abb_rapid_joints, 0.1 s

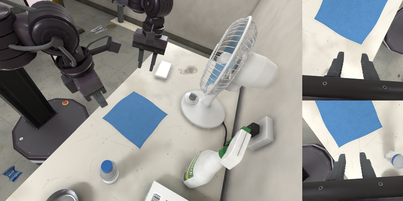R joints 27 -9 -15 65 -38 -81 -7, 574 7 990, 15 16 -98, 88 -47 5, 28. L joints 31 -1 13 60 -29 -91 -56, 599 231 975, 0 -12 -99, -96 -28 3, 34. Torso joints 945. Camera 783 -170 1333, -19 58 -79, 87 47 13
T_ROB_R: MoveAbsJ [27.3,-8.8,-14.8,65.5,-38.1,-80.9,-6.7], vmax, fine, tool0;
T_ROB_R: g_MoveTo 27.8;
T_ROB_L: MoveAbsJ [31.2,-0.7,13.2,59.8,-29.1,-91.3,-55.6], vmax, fine, tool0;
T_ROB_L: g_MoveTo 34.3;
Set_torso [945.1];

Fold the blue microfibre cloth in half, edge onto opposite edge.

T_ROB_R: MoveAbsJ [36.1,-10.6,-13.2,53.3,-42.1,-79.6,-15.1], vmax, fine, tool0;
T_ROB_L: MoveAbsJ [37.3,-0.1,12.5,52.1,-34.2,-90.3,-63.5], vmax, fine, tool0;
T_ROB_L: g_MoveTo 28.2;
